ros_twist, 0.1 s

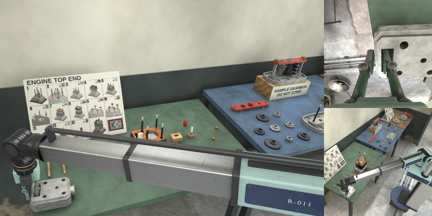R 643 728 44, 0 0 -100, -7 -100 0, 15. Base. Camera -109 606 850, 77 -35 -54, -36 -93 8

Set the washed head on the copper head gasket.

twist: {linear: {x: -0.002, y: -0.001, z: -0.059}, angular: {x: 0.00, y: 0.00, z: 0.00}}
gripper: {position: 0.015}
cmd_vel: {linear: {x: 0.000, y: 0.000}, angular: {z: 0.00}}
